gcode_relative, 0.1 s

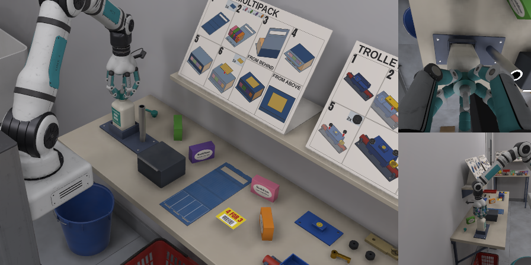R 550 213 170, -8 -6 -99, -81 -58 10, 28, tips 0 -21 145, 21 -7 146, 13 18 145, -13 19 146, -20 -7 145. Base. Camera -532 -1069 1238, 61 52 -59, 67 -74 4

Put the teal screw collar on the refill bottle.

G91 G1 X0.0 Y0.0 Z0.0 A0.0 B0.0 C0.0 S29.6
M100 (thumb) 0.0 -1.5 0.5
M100 (index) 2.0 -1.0 0.5
M100 (middle) 1.5 1.5 1.0
M100 (ring) -1.0 2.0 0.5
M100 (little) -2.0 -0.5 0.5
